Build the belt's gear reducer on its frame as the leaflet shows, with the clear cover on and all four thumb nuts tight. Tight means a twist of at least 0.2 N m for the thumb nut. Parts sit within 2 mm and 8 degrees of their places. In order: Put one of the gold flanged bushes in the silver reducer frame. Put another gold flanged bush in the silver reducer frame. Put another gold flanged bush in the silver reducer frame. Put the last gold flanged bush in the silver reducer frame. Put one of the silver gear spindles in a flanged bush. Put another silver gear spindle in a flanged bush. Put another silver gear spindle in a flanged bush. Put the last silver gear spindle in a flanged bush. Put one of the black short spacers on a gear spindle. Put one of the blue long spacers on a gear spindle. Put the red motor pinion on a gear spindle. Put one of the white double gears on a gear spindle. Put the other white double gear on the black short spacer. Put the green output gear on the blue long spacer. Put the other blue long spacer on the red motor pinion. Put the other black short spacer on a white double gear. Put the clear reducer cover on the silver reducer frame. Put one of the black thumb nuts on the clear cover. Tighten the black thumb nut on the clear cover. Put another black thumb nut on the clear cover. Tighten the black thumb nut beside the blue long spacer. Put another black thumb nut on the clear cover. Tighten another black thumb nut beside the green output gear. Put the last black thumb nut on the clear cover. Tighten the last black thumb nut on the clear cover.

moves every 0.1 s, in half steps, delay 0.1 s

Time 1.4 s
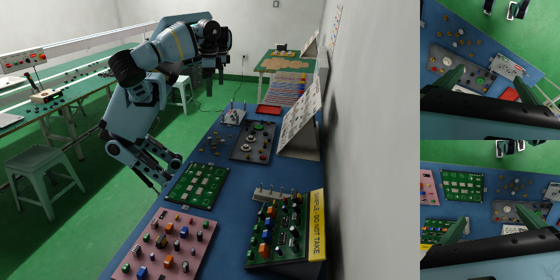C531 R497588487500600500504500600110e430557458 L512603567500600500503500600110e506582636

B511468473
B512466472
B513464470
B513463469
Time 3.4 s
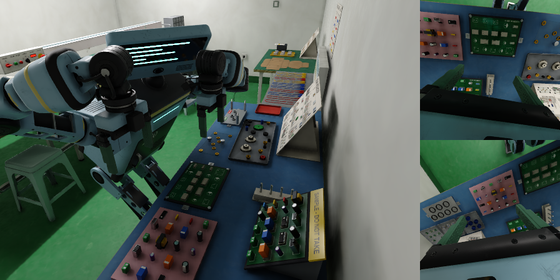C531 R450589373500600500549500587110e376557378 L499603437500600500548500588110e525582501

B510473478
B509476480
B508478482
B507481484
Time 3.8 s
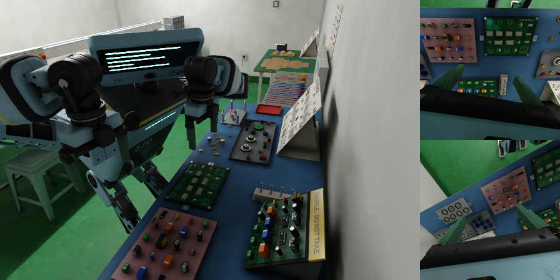C531 R439589359500600500555500584110e366557369 L492603420500600500553500585110e522582483

B506484486
B505486488
B504489491
B503492493
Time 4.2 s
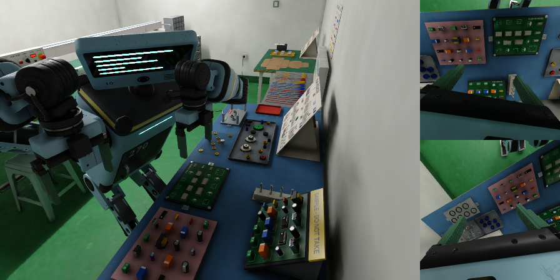C531 R433589352500600500558500582110e360557364 L488603411500600500556500583110e520582472

B502494495
hold
hold
hold
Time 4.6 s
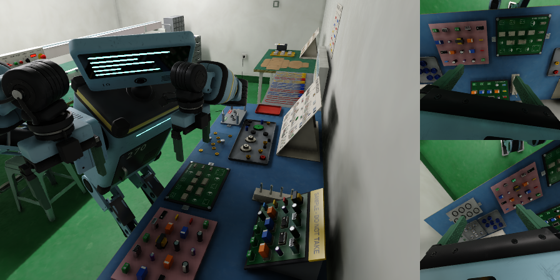C531 R431589350500600500558500581110e359557363 L487603409500600500557500582110e520582470

hold
hold
L505504508500496500500
L512510519500492500500e518494520
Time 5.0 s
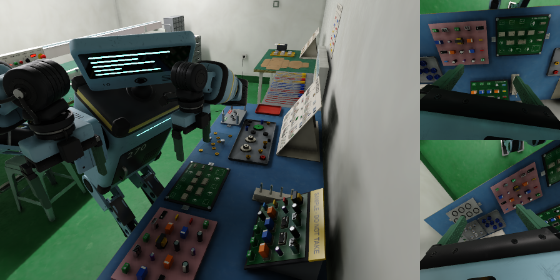C531 R431589350500600500558500581110e359557363 L487604410500600500556500583110e520582471

L524518536500486500500e535484547
L534524551500480500500e545478566
L541534566500472500500e551476585
L548538577500468500500e549470597
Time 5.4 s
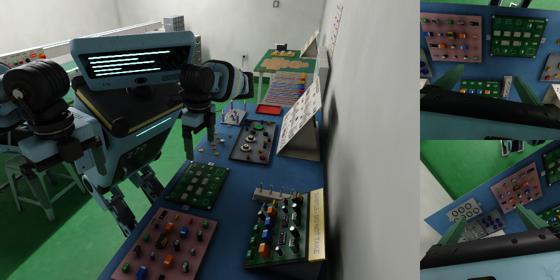C531 R431589350500600500558500581110e359557363 L494609420501600499543500590110e529578484

L551540581500468502500e547486600
L551540581500468502477
L551540579502468500500
L550538577502466500462
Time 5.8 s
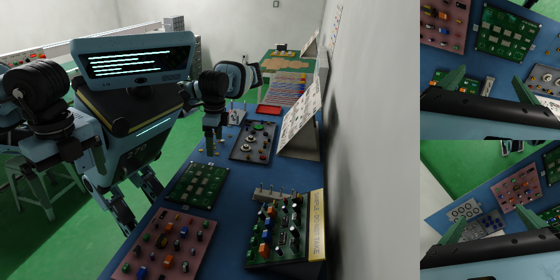C531 R431589350500600500558500581110e359557363 L505618438500600499520501598089e539579505

L550540577500466500500
L551542579500466500469e520524594
L551540581500464500500
L551538579500464500478
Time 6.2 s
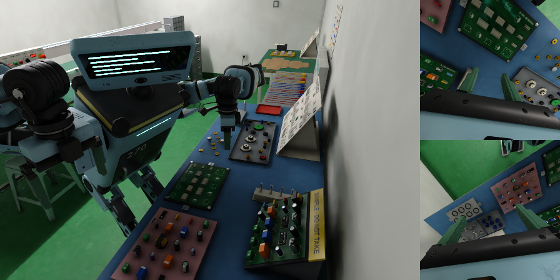C531 R431588350500600500558500581110e359557363 L516627456500600499493501600043e544585527

L551540579502466500500
L551540579502468502500
L551540579500468500500e486530598
L551540579500468500500e478524595
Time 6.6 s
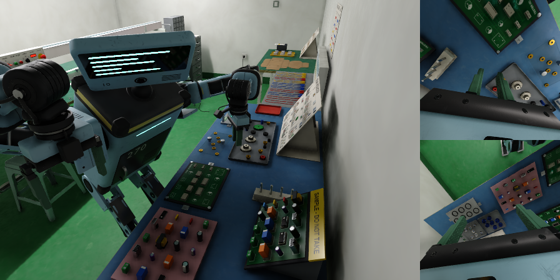C531 R431589350500600500558500581110e359557363 L526635471500600499471500596029e543591543

L548542577502466500500
L546546574502468500500
L539554560500474500500
L529560545500480500500
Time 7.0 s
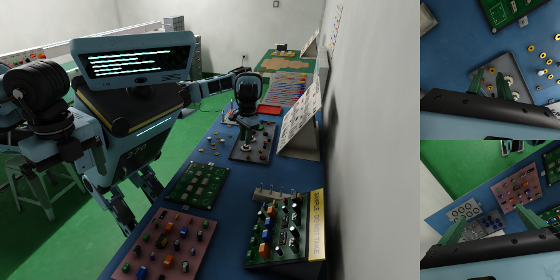C531 R431589350500600500558500581110e359557363 L537646489500600499447500585029e536599566

L517556526
L507546511
L502530504
L500516502
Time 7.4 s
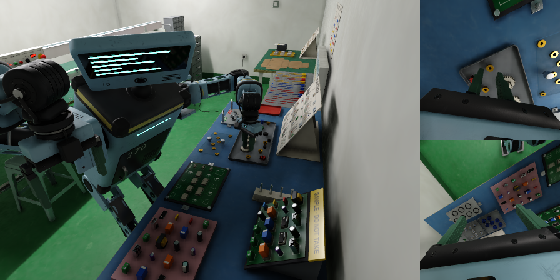C531 R431589350500600500558500581110e359557363 L539657493500600500443500582029e534603570

hold
hold
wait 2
L500500498500498500500
hold
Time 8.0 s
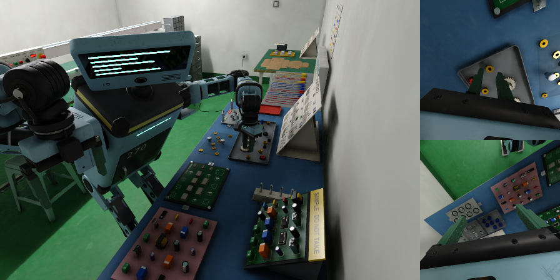C531 R431589350500600500558500581110e359557363 L539657493500600500443500582029e534603570

hold
hold
L502510502
L504520504
L507536505
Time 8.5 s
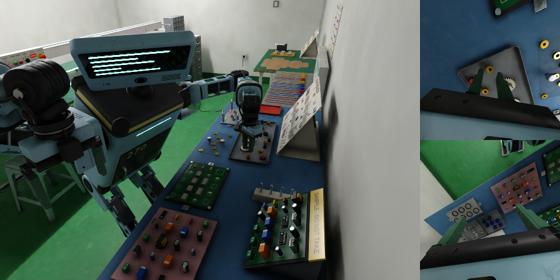C531 R431589350500600500558500581110e359557363 L539659493500600500443500582029e534604570

L507546505
L504540504
L502526502
L500512500
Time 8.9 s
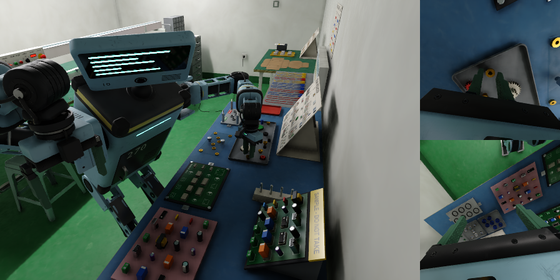C531 R431589350500600500558500581110e359557363 L540667494500600500443500582029e534607570

hold
hold
L500500500500500500471
hold
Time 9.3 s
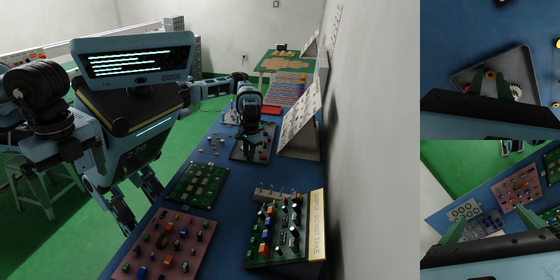C531 R431589350500600500558500581110e359557363 L540668494500600500443500582023e534607570

hold
hold
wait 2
L500490500
L500474500e500486500
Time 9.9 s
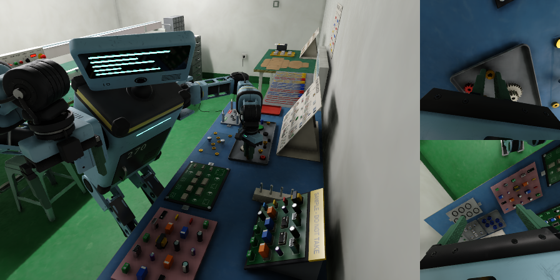C531 R431589350500600500558500581110e359557363 L540667494500600500443500582020e534607570

L500452500e500480498
L500432502e498480502
L502418516e492478515
L504416534502494500500
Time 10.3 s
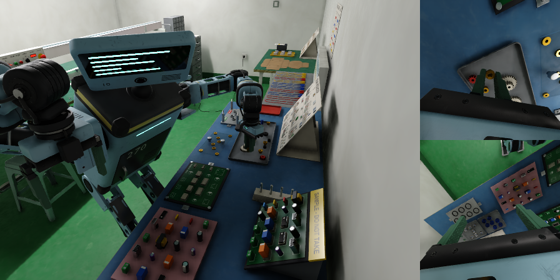C531 R431589350500600500558500581110e359557363 L540653495500600500442500582020e533602572

L506436554502482500500
L507464568500470500500
L507484584500464500500
L508494594500464500500
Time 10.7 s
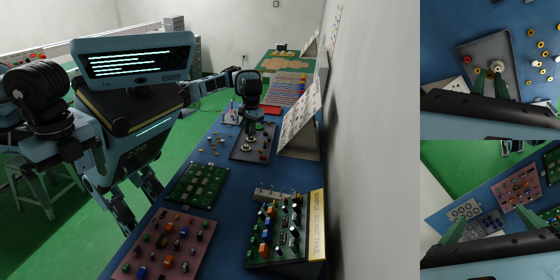C531 R431589350500600500558500581110e359557363 L542644510500600500427500569020e524602583

L507498600500464500500
L503500602502464500500
L499500601502464500500
Re500500500 L498500597500464500500e423526548
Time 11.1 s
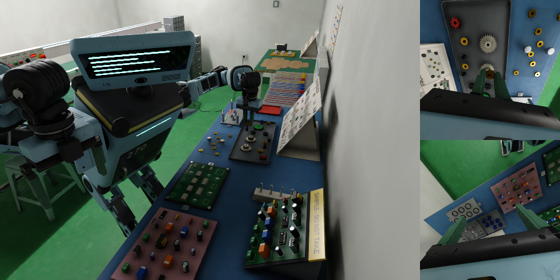C531 R431589350500600500558500581110e359557363 L542644532500600500411500546020e506606598

L496500593500464500500
L492502591500464500500e423510536
Re500500500 L490502594502464502500e415486533
L488500596502464500500e411468530
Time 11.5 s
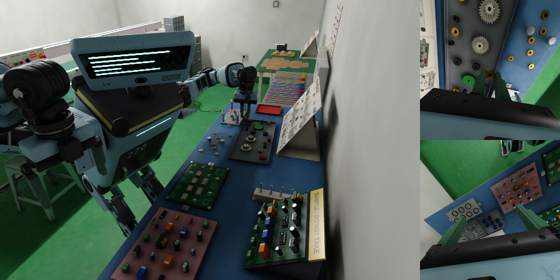C531 R431589350500600500558500581110e359557363 L540644553500600500402500520020e488608606

L488498594500464500500e410458524
L490498594500464500500e423466514
L490500592502466500500e432464507
L492500591502466500500
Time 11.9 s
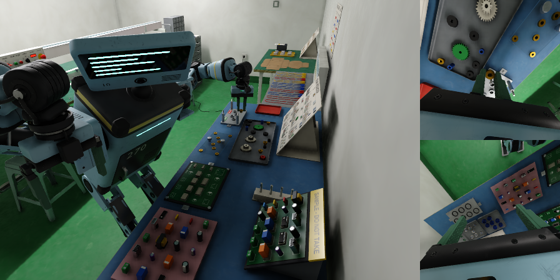C531 R431589350500600500558500581110e359557363 L537644573500600500400500493020e470600609

L492500597500464500500
L493500603500464500500
L493500603500464500500e464498500
L495500601502464500500e476504501
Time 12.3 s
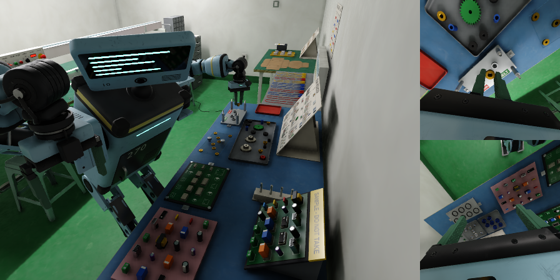C531 R431589350500600500558500581110e359557363 L535643595500600499406500467020e460598609

L496502597502464500500
L497508589502466500500
L499532566502476500500
L500552542500486500500
